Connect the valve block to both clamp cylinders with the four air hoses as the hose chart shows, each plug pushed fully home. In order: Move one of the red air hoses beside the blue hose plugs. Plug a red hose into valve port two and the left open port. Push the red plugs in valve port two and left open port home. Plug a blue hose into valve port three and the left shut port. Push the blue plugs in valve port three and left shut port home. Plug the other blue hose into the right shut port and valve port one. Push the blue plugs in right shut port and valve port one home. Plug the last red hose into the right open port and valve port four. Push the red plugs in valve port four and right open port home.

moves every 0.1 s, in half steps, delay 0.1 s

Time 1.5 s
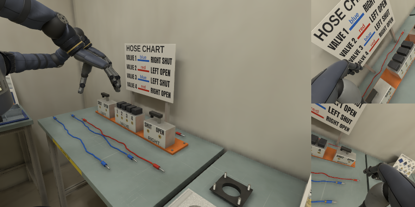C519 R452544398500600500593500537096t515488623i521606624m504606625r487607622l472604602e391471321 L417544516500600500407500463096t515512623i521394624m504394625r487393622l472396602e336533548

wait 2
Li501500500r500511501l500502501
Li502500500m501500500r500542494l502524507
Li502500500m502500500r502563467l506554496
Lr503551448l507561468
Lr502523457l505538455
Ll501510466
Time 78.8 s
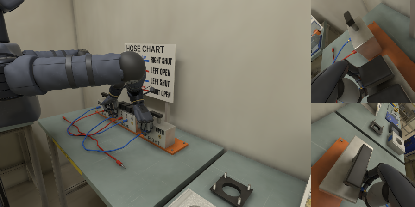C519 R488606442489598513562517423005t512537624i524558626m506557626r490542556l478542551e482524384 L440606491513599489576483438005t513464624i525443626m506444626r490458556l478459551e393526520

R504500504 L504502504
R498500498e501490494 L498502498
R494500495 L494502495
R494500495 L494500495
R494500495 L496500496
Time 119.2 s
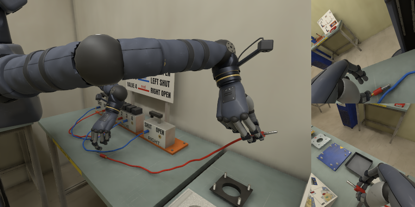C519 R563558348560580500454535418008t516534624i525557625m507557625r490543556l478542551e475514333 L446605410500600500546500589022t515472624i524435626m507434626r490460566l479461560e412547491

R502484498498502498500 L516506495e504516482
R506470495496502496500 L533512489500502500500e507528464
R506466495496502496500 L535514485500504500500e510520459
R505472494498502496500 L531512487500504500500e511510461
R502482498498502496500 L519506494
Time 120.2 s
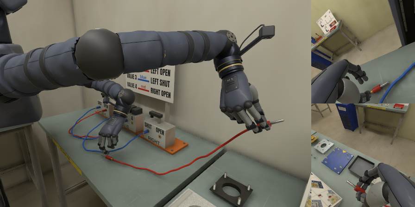C519 R564551347563577496454534418008t516534624i525557625m507557625r490543556l478542551e475512334 L454608408500600500549500587022t515472624i524435626m507434626r490460566l479461560e414551482

L498502500
L494518505500502500500
L489536511500504500500
L489542509
L493538507500502500500e490530499
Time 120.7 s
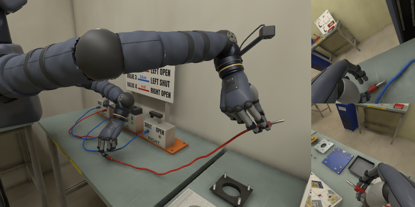C519 R564551347563577497454534418008t516534624i525557625m507557625r490543556l478542551e475512335 L452614409500600500550500587022t515472624i524435626m507434626r490460566l479461560e413553482

L496532504e490532495
L498524502e490526495
L500512500
L500504500
hold
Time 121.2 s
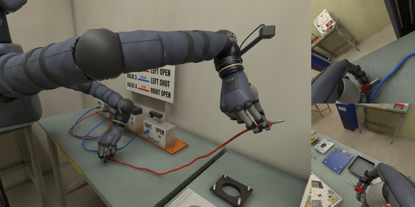C519 R564551347563577496454534418008t516534624i525557625m507557625r490543556l478542551e475512335 L452620410500600500551500586022t515472624i524435625m507435625r490460566l479461560e411560481

Rt501520492i498491497m498490496 Lt500496500i500504500m500504500
Li500505500m500505500
Lt500495500i500506500m500505500
Lt500496500i500506500m500505500
Lt500496500i500506500m500505500
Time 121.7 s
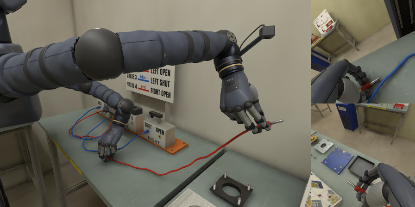C519 R564551347563577497454534418008t515535624i525558626m506558626r490543556l478542551e475512334 L452619409500600500551500586014t515468624i524439626m507440625r490460566l479461560e411560481

L500504502t500498500i500507500m500506500
Lt500497499i499503499m500502499
Lt501488496i498506497m499505497r500500498l500500498
Lt502479493i498508496m499507496r500500497
Lt502477492i498510496m499509495r500500497l501500497
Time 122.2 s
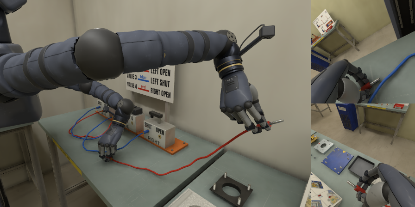C519 R564551347563577497454534418008t515535624i525558626m506558626r490543556l478542551e475512334 L452620409500600500551500586009t515467624i523443626m506443625r490460565l479461559e411560481

Lr500500497
Li498511496m499510495r500500497l501499497
Lr500500497
hold
Lm500509496r500499497l500500498
R498500502 L500500502
